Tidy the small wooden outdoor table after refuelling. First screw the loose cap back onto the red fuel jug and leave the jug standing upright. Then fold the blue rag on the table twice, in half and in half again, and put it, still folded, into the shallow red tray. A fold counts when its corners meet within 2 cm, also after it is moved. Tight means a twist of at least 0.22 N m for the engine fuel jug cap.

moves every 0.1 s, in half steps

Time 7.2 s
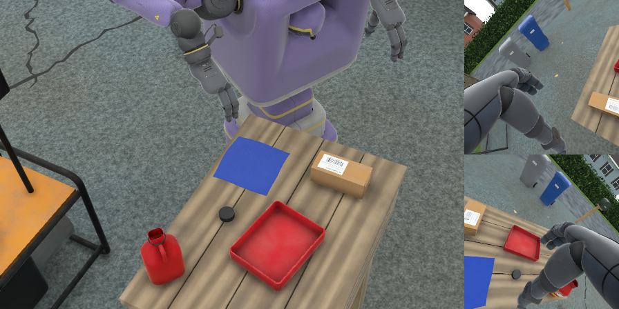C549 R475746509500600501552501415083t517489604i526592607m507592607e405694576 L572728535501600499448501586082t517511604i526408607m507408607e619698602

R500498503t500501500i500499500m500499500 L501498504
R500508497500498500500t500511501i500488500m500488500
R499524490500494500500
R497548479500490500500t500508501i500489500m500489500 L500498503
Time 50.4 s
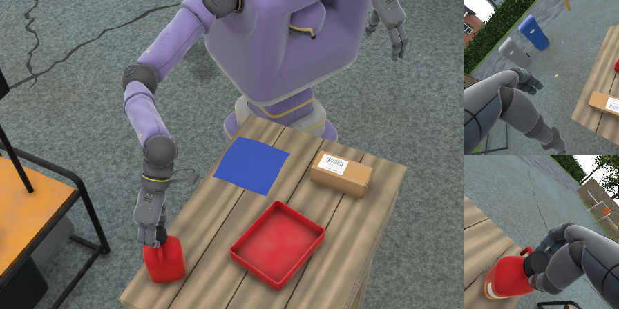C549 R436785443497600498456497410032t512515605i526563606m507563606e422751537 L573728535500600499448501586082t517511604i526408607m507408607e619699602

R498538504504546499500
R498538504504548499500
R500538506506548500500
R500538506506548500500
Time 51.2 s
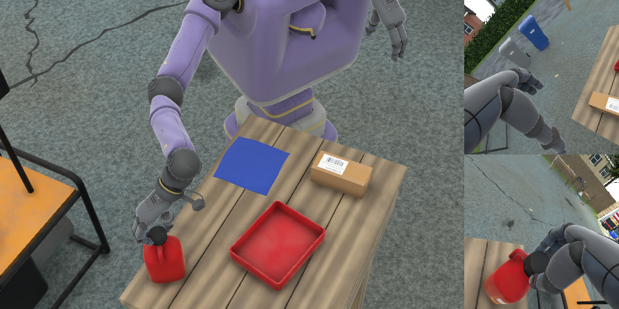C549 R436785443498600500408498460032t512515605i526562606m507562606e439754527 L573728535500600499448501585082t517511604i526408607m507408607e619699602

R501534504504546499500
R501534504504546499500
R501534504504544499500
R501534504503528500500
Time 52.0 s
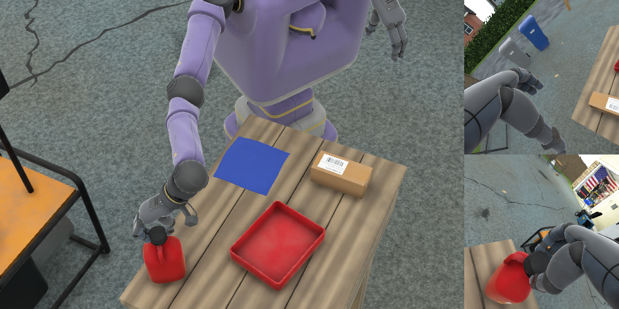C549 R436785443499600501400499492032t512515605i526562606m507562606e453749521 L573728535500600499448501586082t517511604i526408607m507408607e619699602

R501498504502500496500t500499500i500499500m500499500
R501492504t500498500i500502500m500502500
R504488504t500496500i500504500m500504500
Rt501491500i500511500m500511500
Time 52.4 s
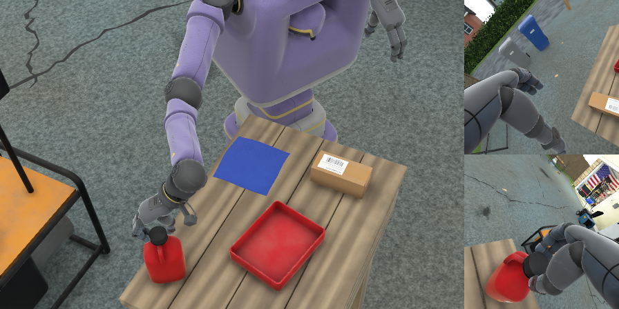C549 R436784443500600502400500492039t512511605i526566606m507566606e452749521 L572728534501600500448501586082t517511604i526408607m507408607e619699602

R502492506500496500500t504490500i500513500m500513500
R500496506500472500500t504494500i500509500
R498498504500446500500i500503500m500504500
R500496506500430500500t502501500
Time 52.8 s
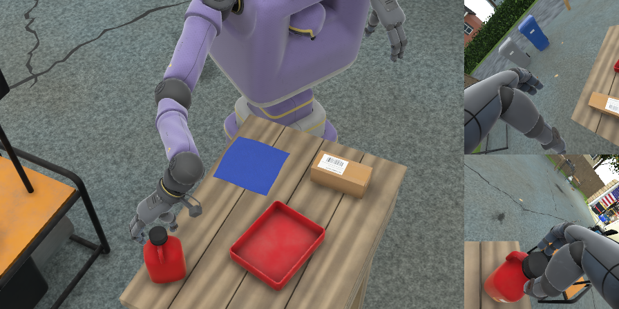C549 R436784443500600502406500465057t516504605i526576606m507576606e445752524 L572728535501600500448501586082t517511604i526408607m507408607e619698602

R501496504499418499500e421512541
R501496504499412499500
R501496504500410500500
R501498504500408500500
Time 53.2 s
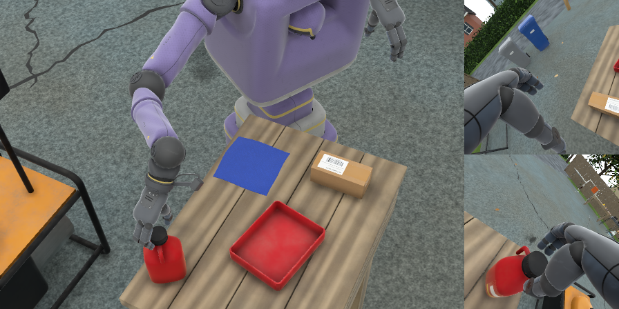C549 R436783444499600502448501415056t516505605i526576606m507576606e428753534 L572728535501600500448501586082t517511604i526408607m507408607e619698602

R500498503499408499500
R500496503499410499500e466476519
R500496503499418501500
R500496503499426501500
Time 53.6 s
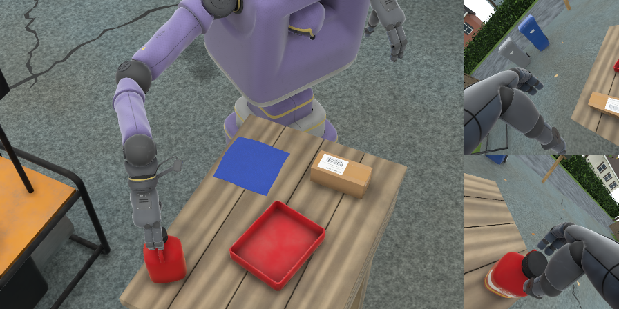C549 R436783443498600501510501401056t516505605i526576606m507576606e419749539 L572728535501600500448501586082t517511604i526408607m507408607e619698602

R501498504500428500500
R501498504500428500500
R501498504500436500500
R503496503500464500500
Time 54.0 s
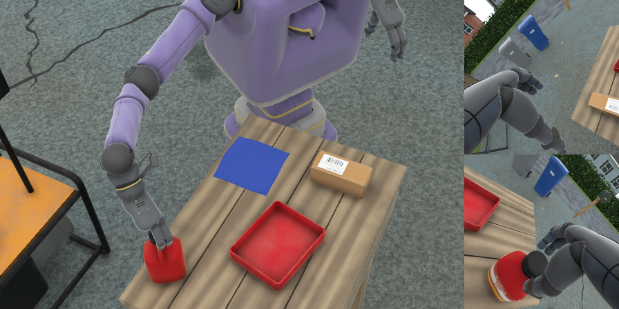C549 R436783443499600500555501416056t516505605i526576606m507576606e425749534 L572728535501600500448501586082t517511604i526408607m507408607e619698602

R504496504499488501500
hold
hold
Rt500507500i500495500m500495500
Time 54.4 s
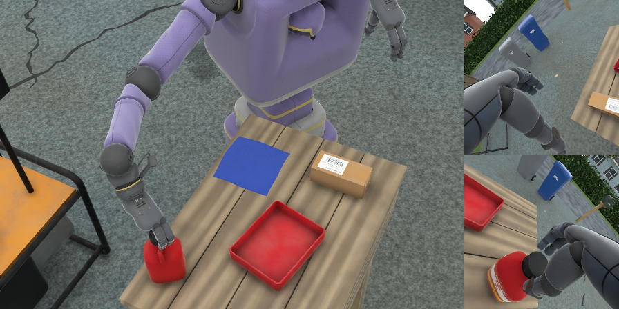C549 R436783443498600500557501418055t516505605i526576606m507576606e426749534 L572728535501600500448501586082t517511604i526408607m507408607e619698602

R500498503
Ri500495500m500495500
R501496504t500505500i500495500m500495500
Rt500504500i500495500m500495500
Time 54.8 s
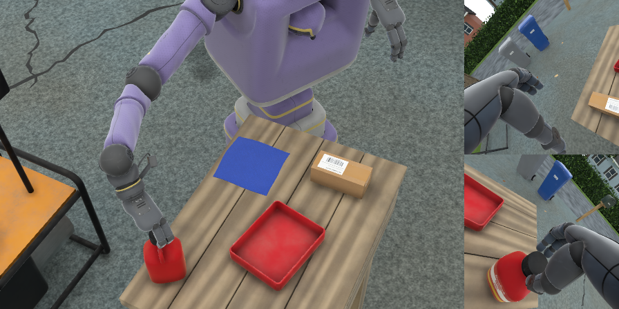C549 R436783443498600500557501418042t517512605i526569606m507569606e426749533 L572728535501600500448501586082t517511604i526408607m507408607e619698602

Rt500504500i500495500m500495500
Rt500499500i500495500m500495500
Ri500496500m500496500
Rt500501500i500500501m500500501
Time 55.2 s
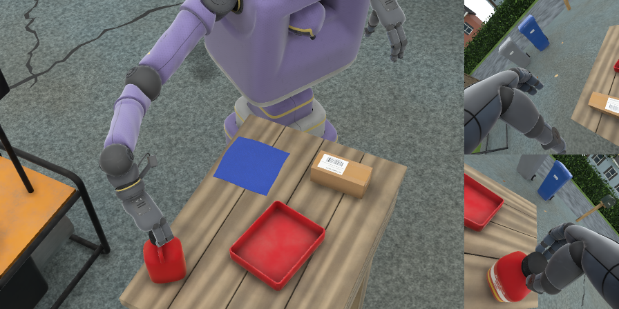C549 R436783443498600500557501418038t516511605i526565606m507565606e426749533 L572728535501600500448501586082t517511604i526408607m507408607e619698602

Rt501513499i500494499m500498500
Rt502524496i500488497m500494499
Rt502528493i500482494m500491497
Rm500490497
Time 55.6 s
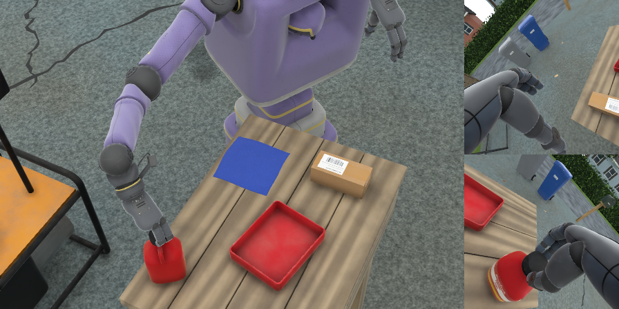C549 R436783443498600500557501418034t517516605i526565607m507565607e426749534 L572728535501600500448501586082t517511604i526408607m507408607e619698602

Rt502527492i500480493m500488497
hold
hold
hold
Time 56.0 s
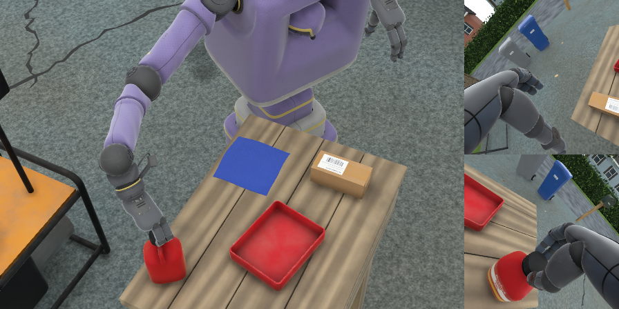C549 R436783443498600500557501418033t516516605i526565606m507565606e426749533 L572728535501600500448501586082t517511604i526408607m507408607e619698602

hold
hold
hold
hold
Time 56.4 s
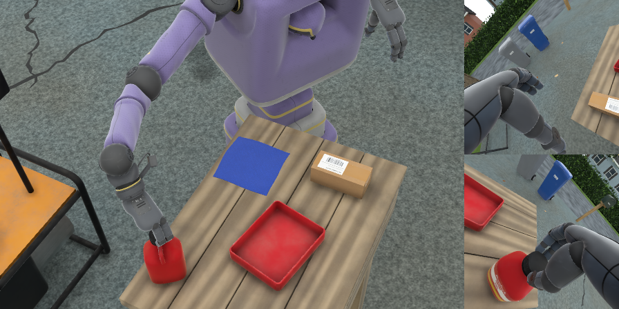C549 R436783443498600500557501418033t516516605i526565606m507565606e426749533 L572728535501600500448501586082t517511604i526408607m507408607e619698602

hold
R501500504
R501504504
R501510504
R501516504
R500520503
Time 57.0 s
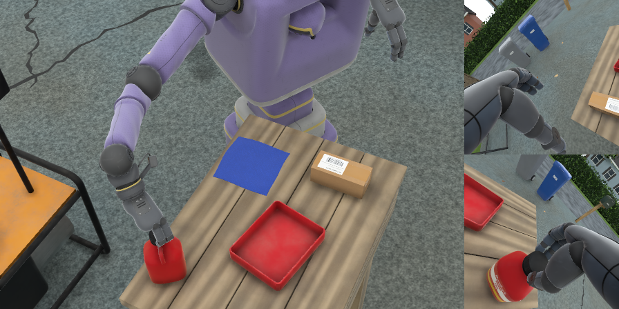C549 R436784443498600499556500417033t516516605i526564606m507564606e426749534 L572728535501600500448501586082t517511604i526408607m507408607e619698602

R500524503
R500528506503506500500
R500532506503522500500
R498534504504538502500
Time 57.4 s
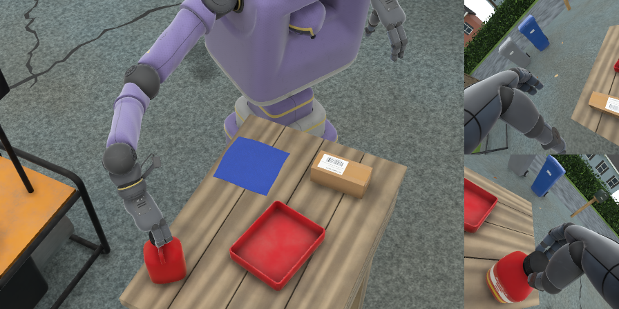C549 R436784443499600498547499412033t515515605i526564606m507564606e424750535 L573728535500600500448501586082t517511604i526408607m507408607e619698602

R498534504504546502500
R498536504504546502500
R497536505504546499500
R497536505504544499500
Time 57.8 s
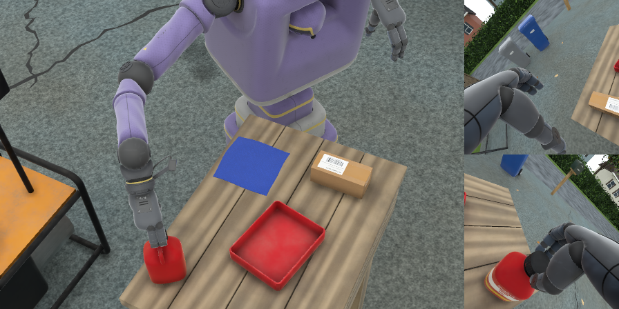C549 R437785443499600498515499401032t511516605i526563606m507564606e420750538 L573728535500600500448501586082t517511604i526408607m507408607e619699602

R497538505506532500500
R497536505504522502500
R497538505504518502500
R497538505506518500500
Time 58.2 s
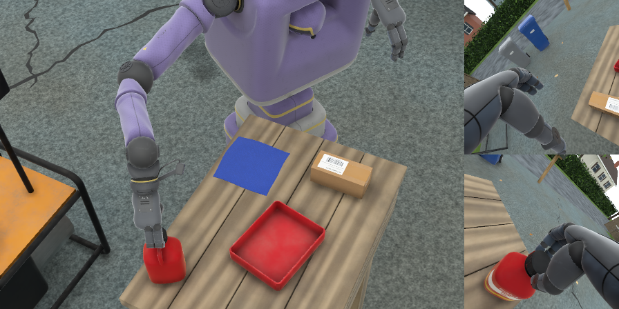C549 R437785443498600498499498400032t510516604i526563606m507563606e420750539 L573728535500600500448501586082t517511604i526408607m507408607e619699602

R498540507506518500500
R498540507506516500500
R497500500500496500500
hold
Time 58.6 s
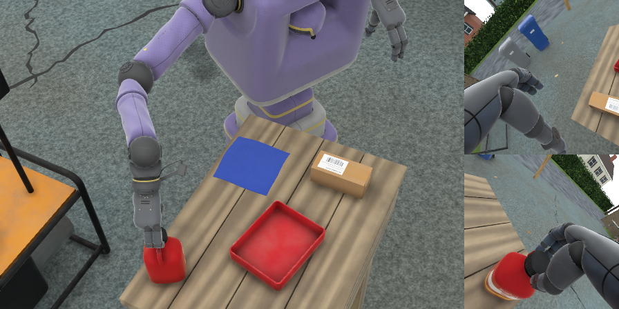C549 R436785442498600498496498400032t513515605i526563606m507563606e420750539 L573728535500600500448501586082t517511604i526408607m507408607e619699602

hold
Rt504528493m500491498
hold
R498502504501496499500
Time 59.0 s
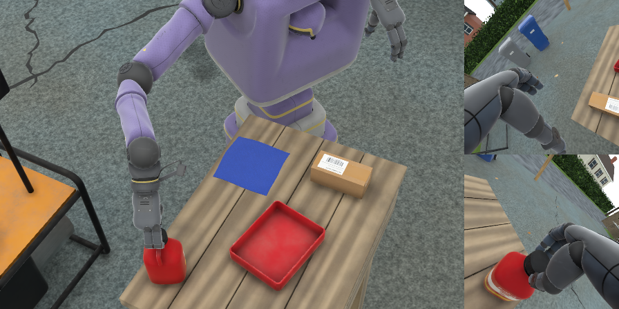C549 R436785442499600498497498400032t513516605i526564606m507564606e420750539 L572728535501600500448501586082t517511604i526408607m507408607e619698602

R500498506503484497500
R500494506504474499500
R498494504503468500500t502527493
R500494503500466500500
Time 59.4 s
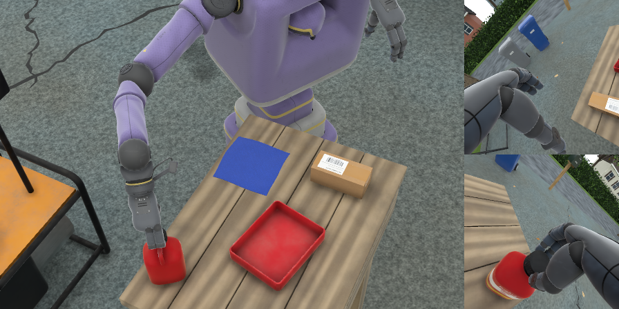C549 R436785443500600501516501401032t513515605i526564606m507564606e421750538 L572728535501600500448501586082t517511604i526408607m507408607e619698602

R501494504499468499500
R501496504499472499500
R501496504499484501500
Rt502527493i500482494
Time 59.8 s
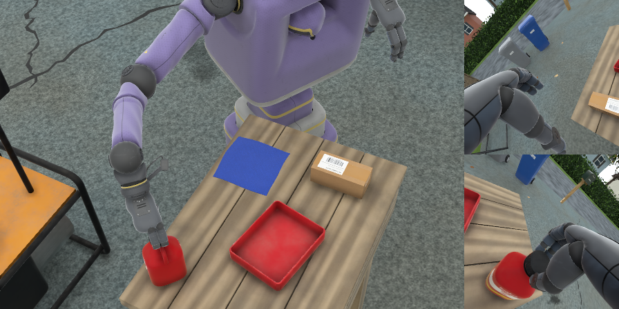C549 R436785442500600500532500405032t512516605i526564606m507564606e422750537 L572728535501600500448501586082t517511604i526408607m507408607e619698602

hold
hold
hold
Rt508498500i500506500m500509500
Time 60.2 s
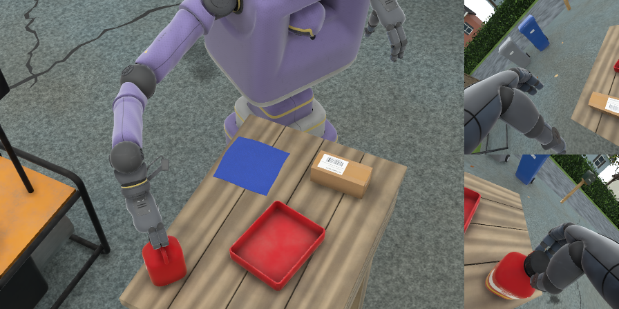C549 R436785443500600500532500405032t511516605i526564606m507564606e422750537 L572728535501600500448501586082t517511604i526408607m507408607e619698602

Rt510486500i500512500m500512500
Rt510485500i500512500m500512500
R501496504t509486499i500512499m500512499
Rt509494499i500503500m500503500
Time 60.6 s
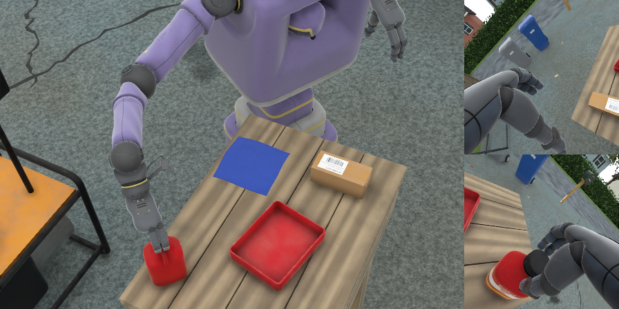C549 R436785443500600500532500405060t523502605i526577606m507577606e422750537 L572728535501600500448501586082t517511604i526408607m507408607e619698602

Rt507499499i500498500m500498500
Rt504503501
Rt501504501
Rt500504501i500498500m500498500
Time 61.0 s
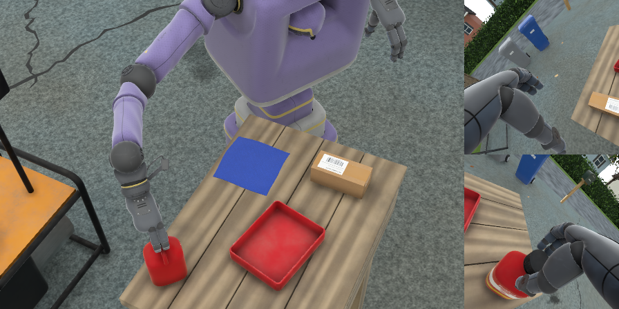C549 R436785443500600500532500405055t528503605i526574606m507574606e422750537 L572728535501600500448501586082t517511604i526408607m507408607e619698602

hold
hold
hold
R504480510t500501500
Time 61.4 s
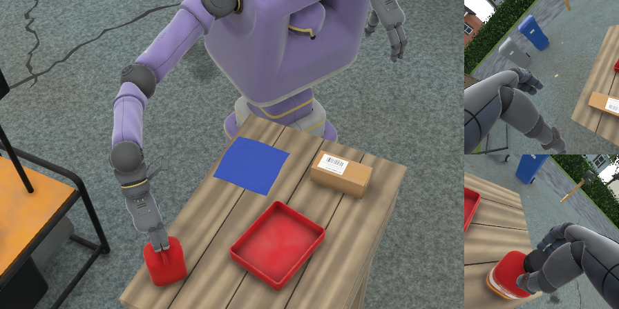C549 R436785443500600500532500405052t528505606i526573606m507573606e422750537 L572728535501600500448501586082t517511604i526408607m507408607e619698602

R509468519500498500500
R522474542500490500500
R537490566500482500500e447464542
R549506582499478499500e436420552
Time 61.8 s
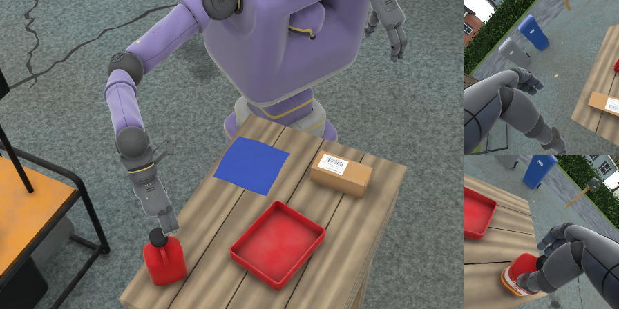C549 R442781453499600500541500409052t528506605i526573606m507573606e414745543 L572728535501600500448501586082t517511604i526408607m507408607e619698602

R556518590499476499500e448382544
R560528594500476500500
R558530595501476499500
R560532597501476499500
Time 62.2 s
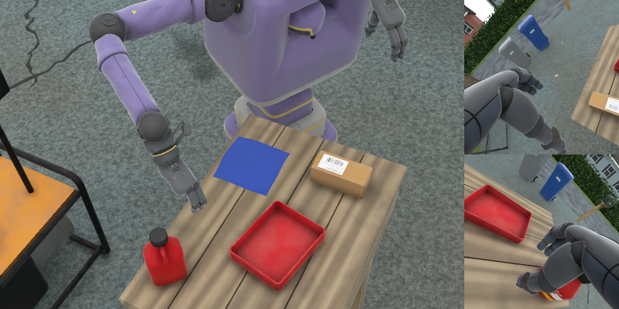C549 R455788472499600500557501418052t528506605i526573606m507573606e407720551 L573728535500600500448501585082t517511604i526408607m507408607e619698602

R557530597501476499500
R555528595500476500500
R558528595500476500500
R560528594500476500500
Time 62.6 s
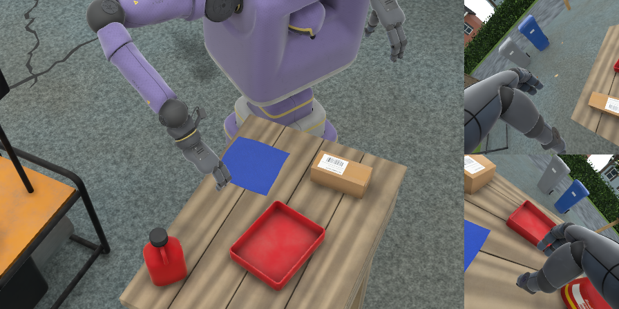C549 R468795493499600500570501429052t528506605i526573606m507573606e408711554 L572728535501600500448501586082t517511604i526408607m507408607e619698602

R560530594501476499500
R558530593501476499500
R556528592500476500500
R552526585499478501500
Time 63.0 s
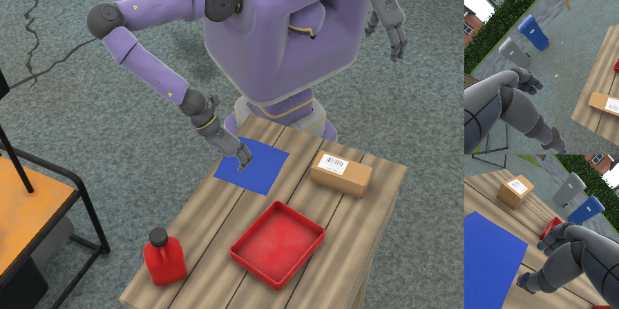C549 R480802513499600501582501443052t528506605i526573606m507573606e407714553 L572728535501600500448501586082t517511604i526408607m507408607e619698602

R547524576500482500500
R539518565500484500500
R531514553500486500500
R525510540500490500500
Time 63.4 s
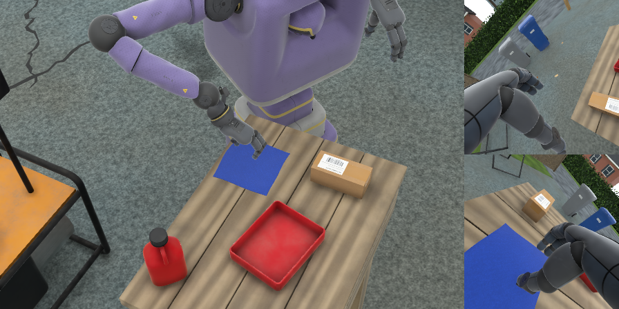C549 R488806525500600500588501453052t528506605i526573606m507573606e406722552 L572728535501600500448501586082t517511604i526408607m507408607e619698602

R517508531500494500500
R509504519
hold
hold
hold
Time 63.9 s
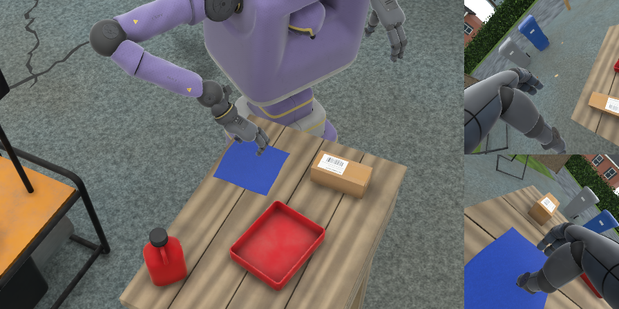C549 R490807528500600501589501454052t528506605i526573606m507573606e406725551 L572728535501600500448501586082t517511604i526408607m507408607e619698602

hold
hold
R500500500
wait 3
R500504503
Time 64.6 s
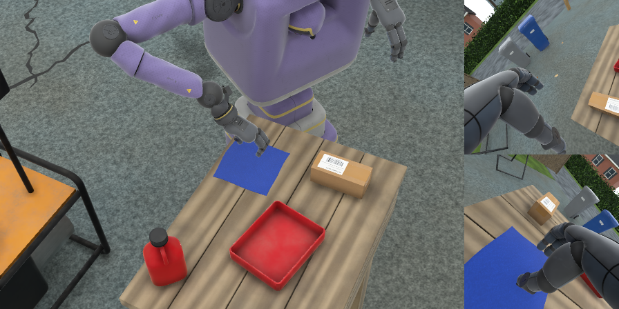C549 R490807527500600501589501454052t528506605i526573606m507573606e406726551 L572728535501600500448501586082t517511604i526408607m507408607e619698602

R497524500
R493542495
R492552494
R493550495
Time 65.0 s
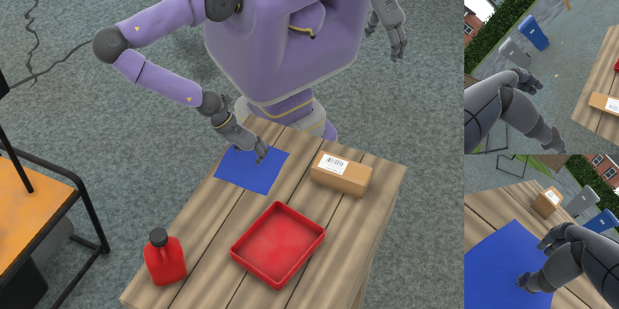C549 R489816526500600501589501454052t528506605i526573606m507573606e407732550 L572728535501600500448501586082t517511604i526408607m507408607e619698602

R496540498
R499526499
R499514501
R500506503
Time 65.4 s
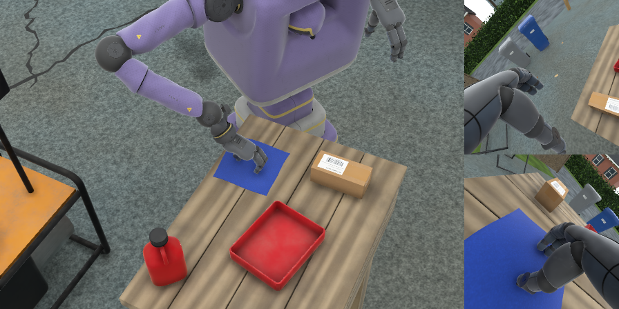C549 R488823525500600501589501454052t528506605i526573606m507573606e407737550 L572728535501600500448501586082t517511604i526408607m507408607e619698602

R500504503
R500504503
hold
Rt499502500
Rt500502500
Rt503503500
Rt506501500i500490501m500490501
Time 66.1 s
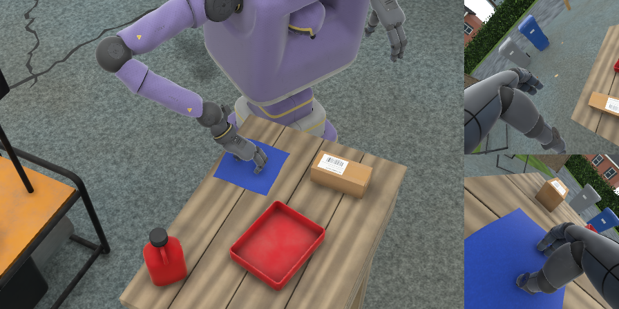C549 R488823525500600500589500454052t528505605i526573606m507573606e408737550 L572728535501600500448501586082t517511604i526408607m507408607e619698602

Rt508501499i500494502m500494502
Rt508509499i500492502m500492502
Rt498519501i500491501m500491501
Rt492518502i500490500m500490500
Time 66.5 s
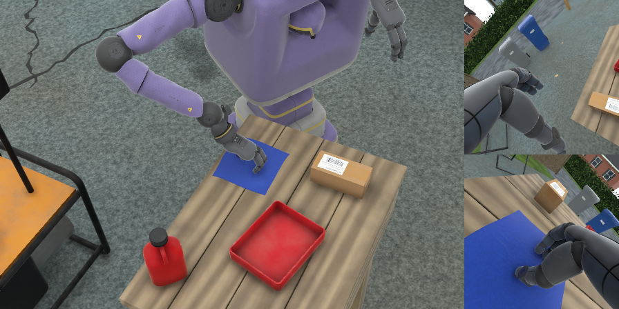C549 R489823525501600500589499454033t534516606i526564608m507564608e408737550 L572728535501600500448501585082t517511604i526408607m507408607e619698602

Rt491517501i500489499m500489499 L500498503
Rt494517499i500489499m500489499
Rt495516497i500489498m500489498
Rt497511498i500489498m500489498
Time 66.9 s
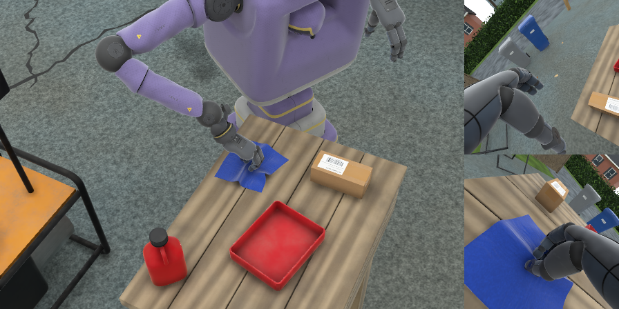C549 R488823525500600501589500454006t527531606i526553607m507553607e407737550 L572728535501600500448501586082t517511604i526408607m507408607e619698602

Rt499506499
Rt500503499i500494498m500494498
hold
hold
hold
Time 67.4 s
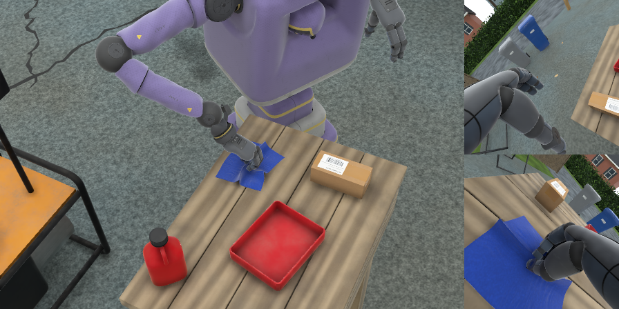C549 R488823525500600501589500454002t527531605i526549606m507549606e408737550 L572728535501600500448501586082t517511604i526408607m507408607e619698602

R507484499
R514464495499500501500
R525450492
R530446489
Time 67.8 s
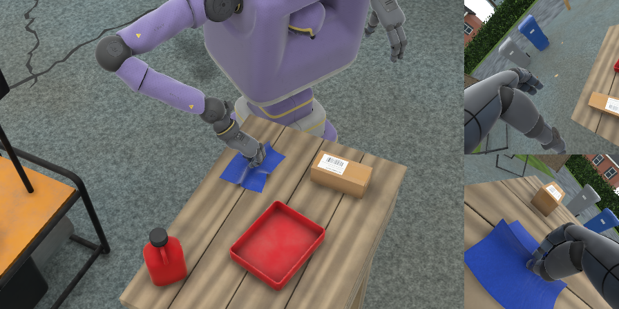C549 R491817524499600500589501454000t527531605i526547605m507547605e408736549 L572728535501600500448501586082t517511604i526408607m507408607e619698602

R536454484500500503500
R542464481502500506500
R548476479504500507500
R552486478504498507500
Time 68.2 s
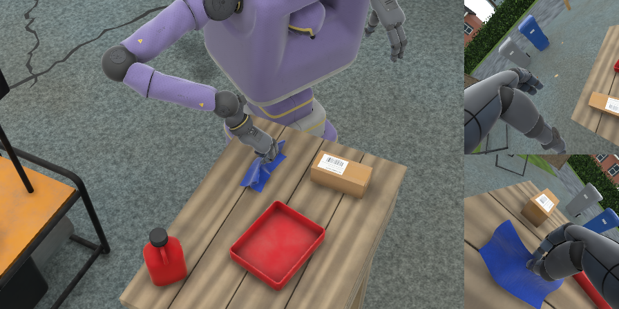C549 R500809519496600502589505454000t527531605i526547605m507547605e411745546 L572728535501600500448501586082t517511604i526408607m507408607e619698602

R554498476504500507500
R552508475502500509500
R549518477504500510500
R546526480504500510500
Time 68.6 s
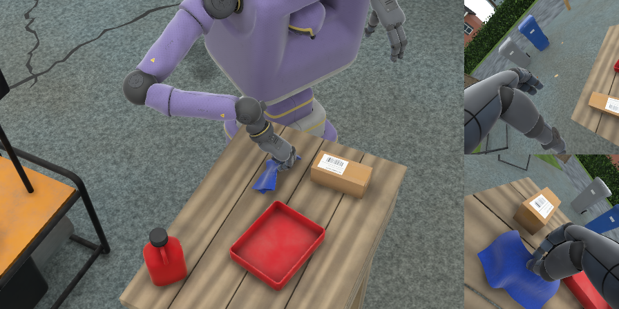C549 R511812513489599505588512455000t527531605i526547605m507547605e423760540 L572728535501600500448501586082t517511604i526408607m507408607e619698602

R541532483504500507500
R534534484502500506500
R525528489
R516518494
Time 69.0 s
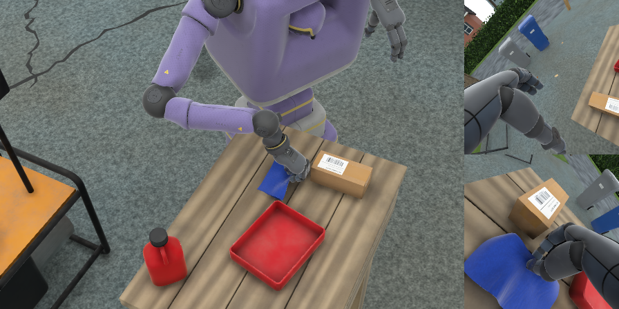C549 R518819509485598508588517455000t527531605i526547605m507547605e433768537 L572728535501600500448501586082t517511604i526408607m507408607e619698602

R507508499500500500500
hold
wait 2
Rt500491500i500507501m500507501
Rt501484500i500508500m500508500
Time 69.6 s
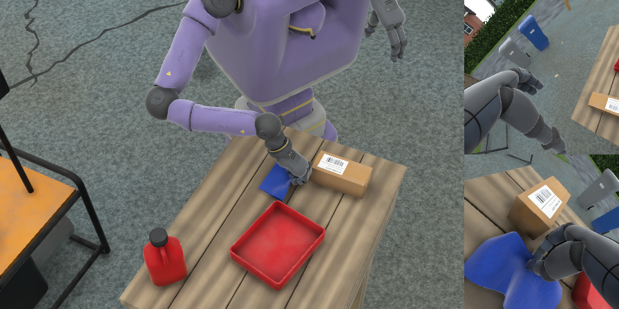C549 R519820509485598508588517456001t527531605i526548605m507548605e435769537 L572728535501600500448501586082t517511604i526408607m507408607e619698602

Rt501483501i500509501m500509501
Rt501482500i500510501m500510501
Ri500511501m500511501
R501498501i500510501m500510501
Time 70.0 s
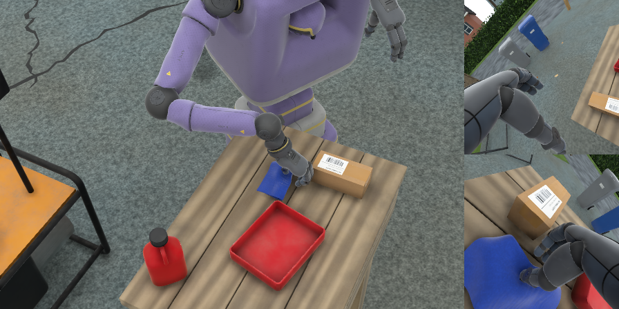C549 R519820509485598508588517455033t528511606i526560607m507560607e435769537 L572728535501600500448501586082t517511604i526408607m507408607e619698602

Ri500510500m500510500
Rt500499500i500510500m500510500
hold
hold
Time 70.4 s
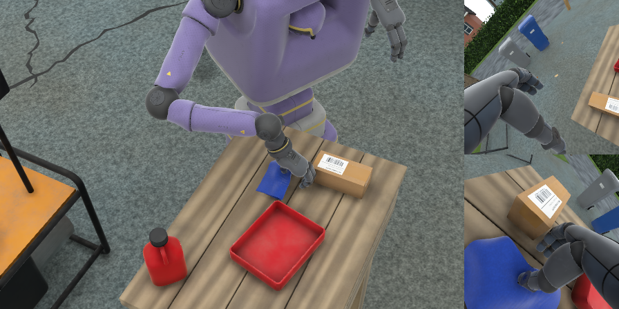C549 R519820509485598508588517455048t528508606i526572607m507572607e435769537 L572728535501600500448501586082t517511604i526408607m507408607e619698602

hold
hold
R500478503497500497500
R497456505495498491500
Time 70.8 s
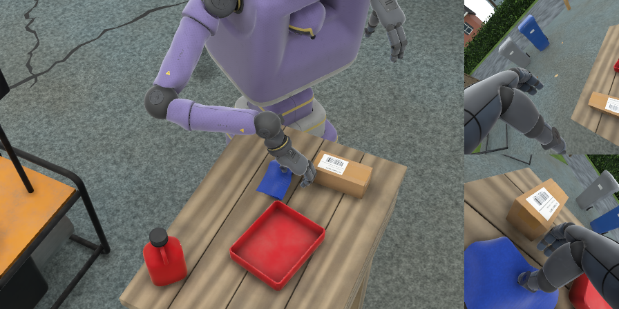C549 R519818509486599507588515455050t528508606i526573607m507573607e434769537 L572728535501600500448501586082t517511604i526408607m507408607e619698602

R483436517491490484500
R473426530491480481500
R474444528494460484500
R483470520498442489500
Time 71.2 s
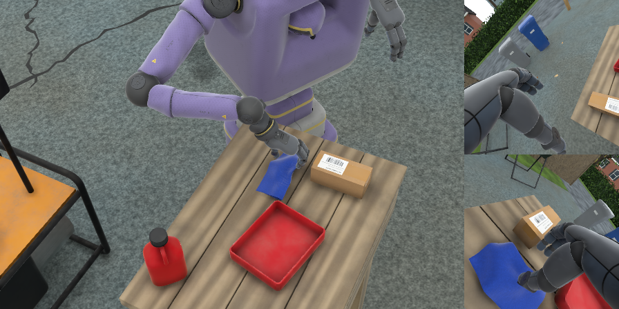C549 R515806514498600500597502476050t528508606i526573607m507573607e423759539 L572728535501600500448501586082t517511604i526408607m507408607e619698602

R492486509499434493500
R500494506499430499500
R501498504499428501500
R501498504500428500500
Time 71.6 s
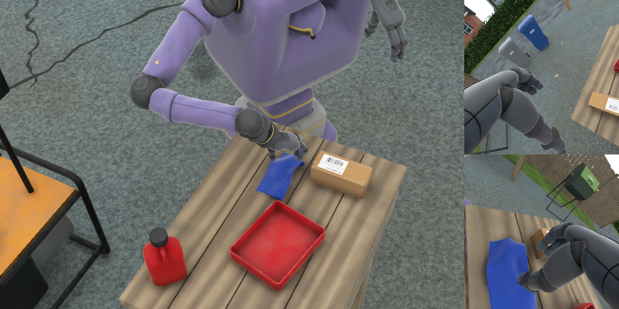C549 R514805514500600499596500528050t528508606i526573607m507573607e426759537 L572728535501600500448501586082t517511604i526408607m507408607e619698602

R503498503500428500500
R503500503499430501500
R501502501499436501500
R503502500500444500500
